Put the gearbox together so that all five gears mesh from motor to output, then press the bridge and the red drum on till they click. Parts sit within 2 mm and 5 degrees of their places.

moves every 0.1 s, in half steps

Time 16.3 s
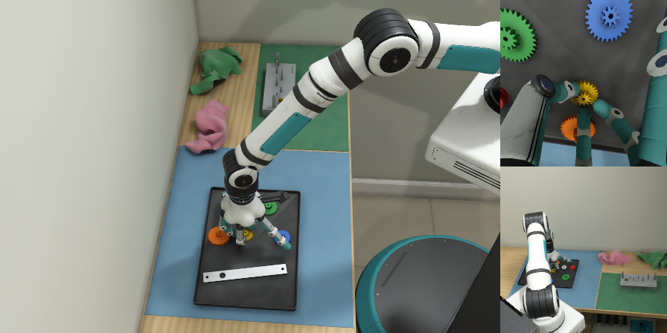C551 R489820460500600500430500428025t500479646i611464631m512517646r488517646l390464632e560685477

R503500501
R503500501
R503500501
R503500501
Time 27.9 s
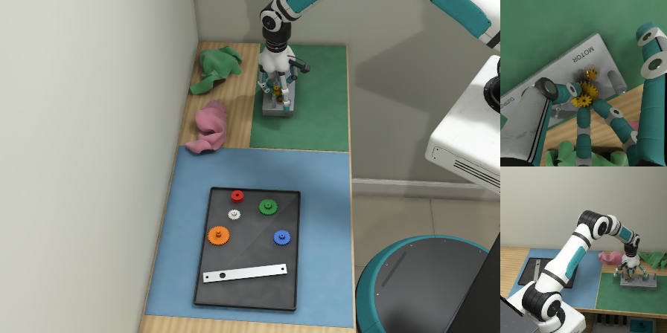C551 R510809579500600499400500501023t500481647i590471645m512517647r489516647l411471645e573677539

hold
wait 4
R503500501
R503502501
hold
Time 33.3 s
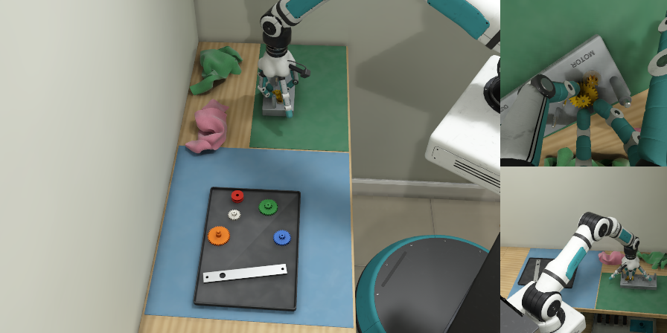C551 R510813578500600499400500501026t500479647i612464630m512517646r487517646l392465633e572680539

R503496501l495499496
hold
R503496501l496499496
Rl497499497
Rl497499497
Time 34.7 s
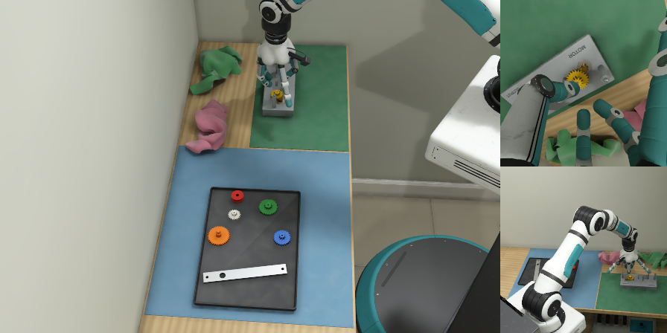C551 R509799575500600500400500500026t500479647i612464630m512517646r487517646l390464632e575670536

R489472436500492500500l497499497
R482492426500492500500l496499496
R482500426500492500500l496499496
R485502426500492500500l496499496
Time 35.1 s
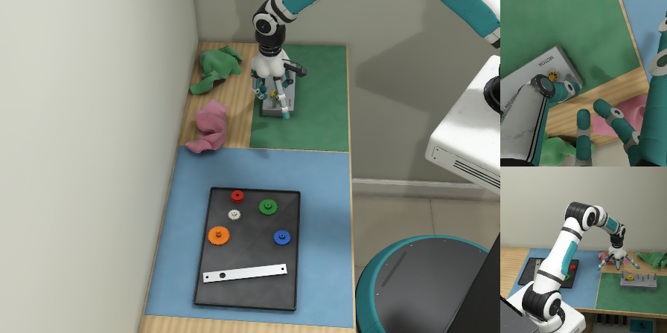C551 R505797559500600500400500493026t500479647i612464630m512517646r487517646l390465632e574666528

R485498426500492500500
R485500426500492500500
R483500427500492500500
R482500426498492501500
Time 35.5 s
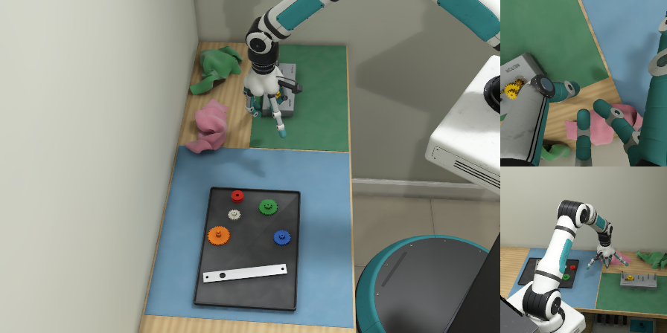C551 R500798543500600501401500487026t500479647i612464630m512517646r487517646l389464631e571665520

R481500424498492501500
R481502424500492500500
R480504427500492500500
R480504427498492501500
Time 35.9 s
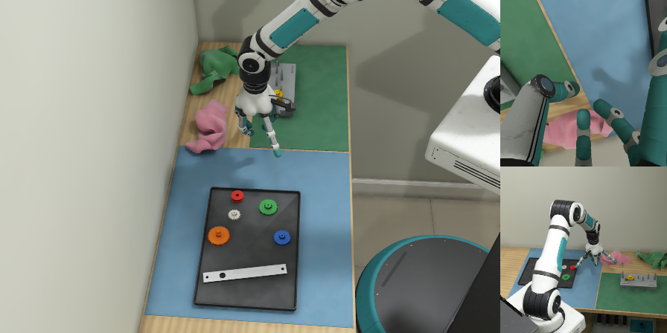C551 R495799526500600501402500481026t500479647i612464630m512517646r487517646l389464631e569665512

R481504428498492501500
R483502427500492500500
R482500426500490500500
R482498426500490500500
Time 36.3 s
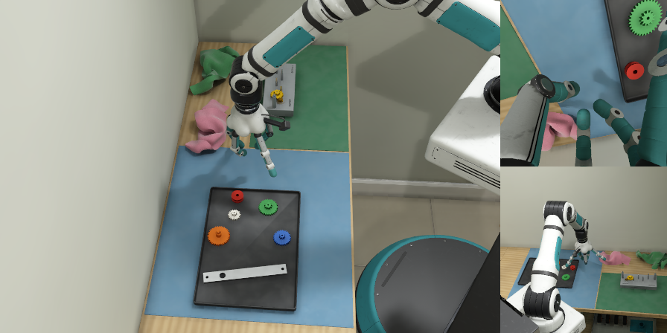C551 R491800510500600501403500475026t500479647i612464630m512517646r487517646l389464631e566667504

R485500426498492501500
R485500426498492501500
R484500424500492500500
R481500424500492500500
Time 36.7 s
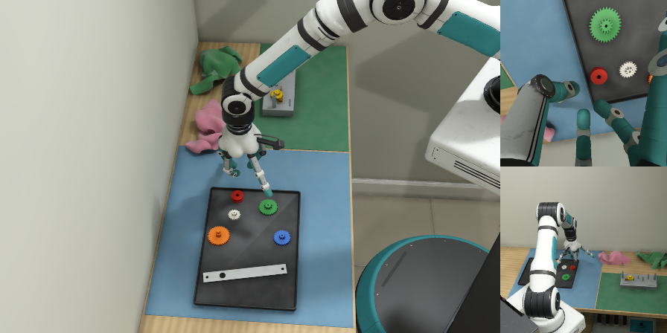C551 R487800496500600501405500470026t500479647i612464630m512517646r487517646l389464631e564670496

R482502426498492501500
R483506427498492501500
R485512433500492500500
R487534448500494500500
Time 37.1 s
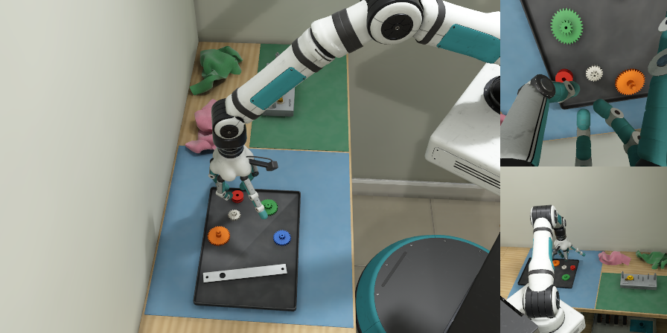C551 R483802480500600501407501464026t500479647i612464630m512517646r487517646l389464631e562675488

R491554465
R497558485
R502548496
R504532502
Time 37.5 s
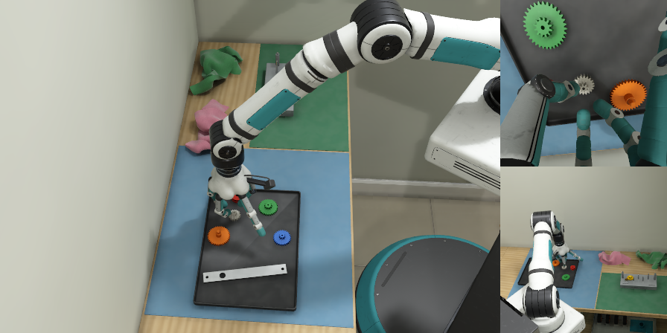C551 R481814476501600501407501463026t500479647i612464630m512517646r487517646l389464631e558684485

R503516501
R500504500
R503500501
hold
hold
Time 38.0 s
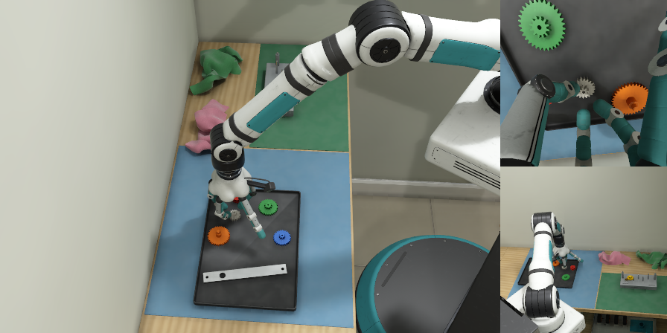C551 R481816476500600500407500463026t500479647i612464630m512517646r487517646l389464631e558686485

R503498501t500502500m499499500r501499500l498499498
R504502499
R504504499t500505498i499500500m498497498r502497498l500499499
R504506499t500501500i501500499m499499500r501498500l498499498
R504508499t500503499i501500499m499498499r501498499l498499498
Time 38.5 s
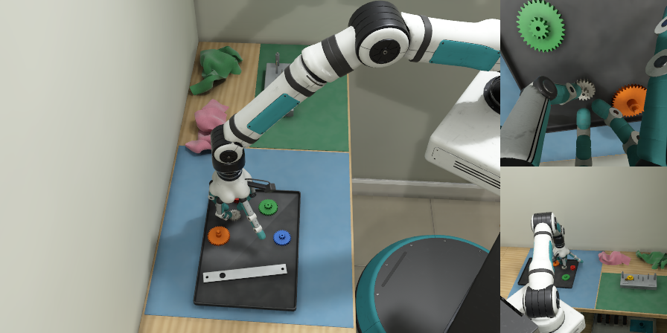C551 R481817476500600500407500463021t500482646i610464632m511515645r489515645l391464632e557687485

R504508499t500499501i503499497m501501501r499501501
R503506501t500501500m500500501r500501500
R503502501t500503499i501499498m498498499r502498499l500501500
R503502501t500499501i504499496m500500501r500500501l498500498
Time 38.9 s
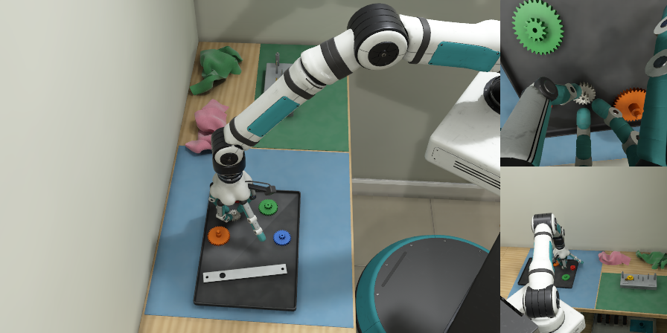C551 R482819475500600500407500463020t500483646i609464632m511515646r489515646l389464631e557688485

Ri503499498
R503500501i502499498m501501501
Rt500499500i503499497
hold
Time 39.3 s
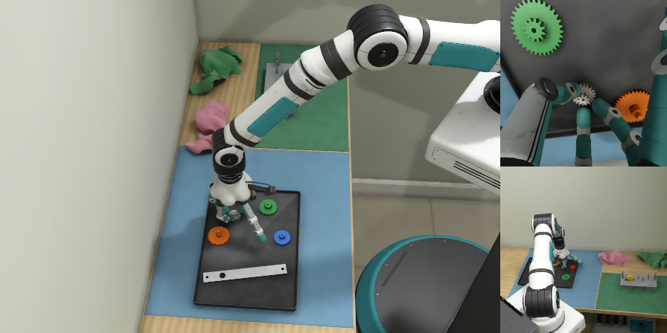C551 R482820475500600500407500463022t500481647i611464630m511515647r489515647l390465632e557688485

R504500499
hold
R503500501
hold
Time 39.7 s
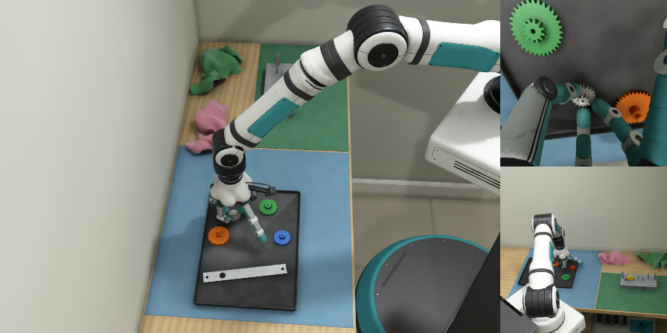C551 R482820475500600500407500463022t500481647i612463629m511515647r489516647l390465632e557689485

R503500501
R503500501
hold
hold
R503500501
hold
R503498501m500501500
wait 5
Rr501499500l498499498
Rt500504500m498497500r503496500
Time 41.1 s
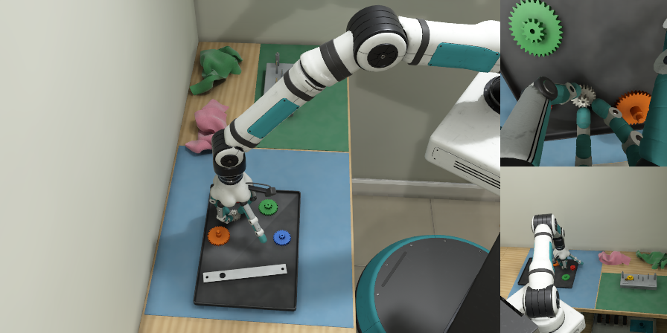C551 R482821475500600500407500463021t500481646i612463629m511515647r489515647l389464631e557689485

R503496501t500505500m497496500
Rr504495499
Rt500500499m500499500r504495500l498499498
Rt500503498m498497498r502497498
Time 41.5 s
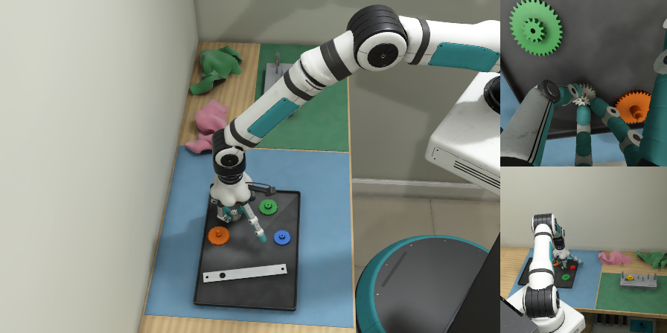C551 R482820475500600500407500463016t500483647i612463629m510513647r491512648l389464631e557689485

Rt500507496i497501503m496495496r504494496l501500500
Rt500512494i494502505m494492495r505492494l504501504
Rt500511495m495493496r505493495l507502506
Ri494502505l507502505
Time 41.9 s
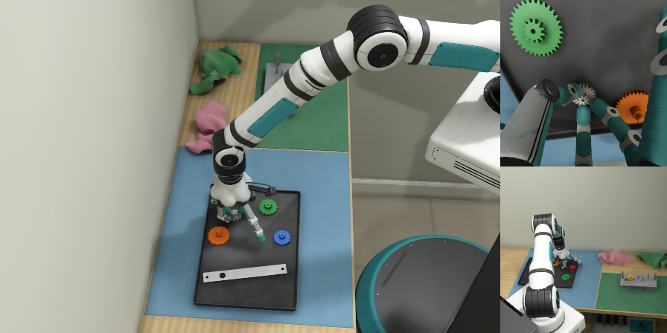C551 R482821475500600500407500463016t500483647i608465634m510513647r491512647l393465634e557689485

Ri494502505l506502505
Rt500512494i494502505m494492495r506492495l506502504
Ri494502504l506502504
Ri494502504l504502503
